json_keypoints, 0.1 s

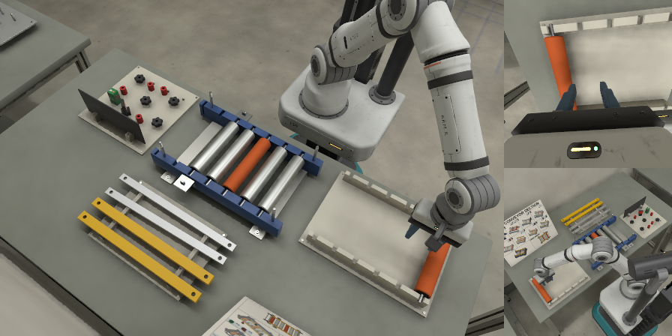R 402 426 914, 0 -1 -100, 2 -100 1, 45. Base. Camera 911 269 1722, -46 -29 -84, -56 83 2
{"arm": {"points": [401.8, 426.9, 1034.1, 401.6, 458.7, 913.8, 402.9, 393.4, 914.3]}, "base": [0.0, 0.0, 0.000]}

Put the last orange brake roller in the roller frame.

{"arm": {"points": [399.5, 470.6, 1032.9, 399.3, 503.3, 912.9, 400.5, 438.0, 912.9]}}
